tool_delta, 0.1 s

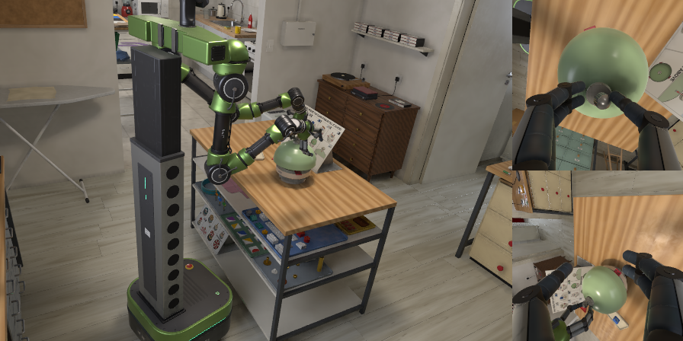R 339 765 1737, 53 78 33, -58 62 -53, 72, tips 0 -45 146, 12 44 147, -12 44 147. L 288 846 2024, -6 100 -6, 69 9 71, 35, tips 0 26 146, 12 -25 147, -12 -26 146. Base. Camera 1093, 4 47 88, 100 -9 0

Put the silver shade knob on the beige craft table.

R500500500t500500500i500500500m500500500 L500502499498502538499t500500500i500501500m500501500 B500500500
